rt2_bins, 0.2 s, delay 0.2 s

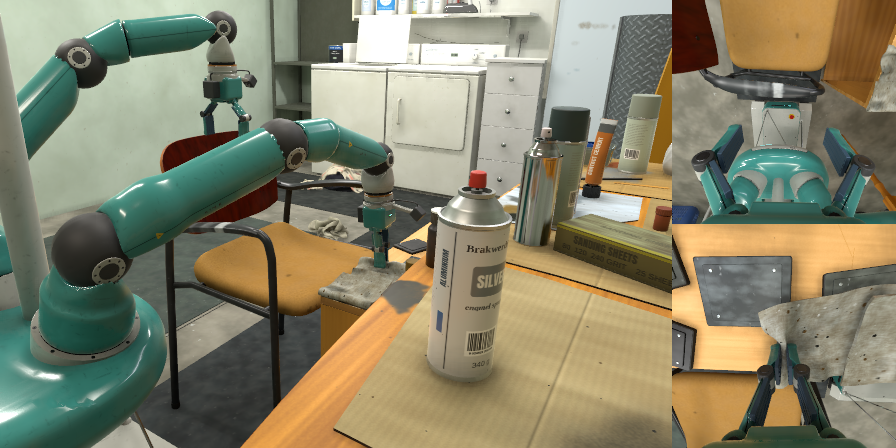R 637 -363 619, 1 -8 -100, -100 -8 0, 6. L 528 -8 877, 0 0 -100, 0 -100 0, 96. Camera -330 -864 1087, 79 51 -33, 55 -84 1

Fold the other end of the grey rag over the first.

0 126 128 139 130 126 128 236 128 128 128 128 128 128 0
